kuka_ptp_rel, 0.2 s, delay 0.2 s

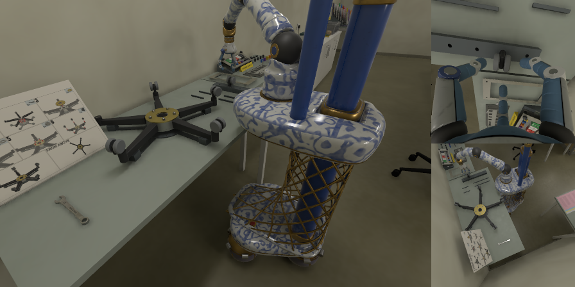R joints 32 53 -11 67 10 61 -21, 527 -357 929, 0 0 -100, 93 -37 0, 66, tips 0 -41 147, 35 21 147, -36 21 146. Torso joints 576. Base. Camera -213 811 1296, 49 -66 -56, -81 -58 -3

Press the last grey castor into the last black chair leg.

PTP_REL {A1 0.18, A2 1.14, A3 0.11, A4 -0.21, A5 0.18, A6 -0.95, A7 0.16}
GRIP(66.0)
